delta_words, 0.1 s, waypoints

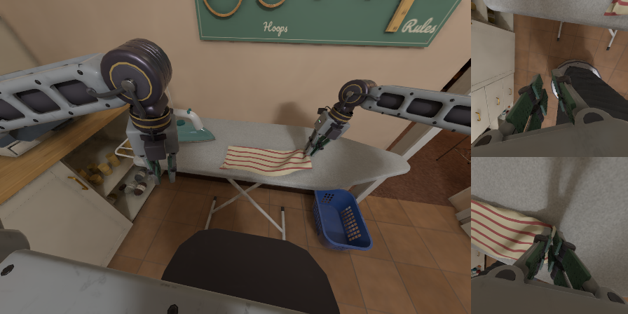R 296 416 455, -23 97 4, 96 24 -15, 7. L -178 303 249, -18 98 1, 94 17 30, 20. Camera 1346, 0 71 70, 100 0 0

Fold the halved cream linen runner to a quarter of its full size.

R right 5 down 19 tipleft 2 close 1 L left 1 tipaway 1 cw 1
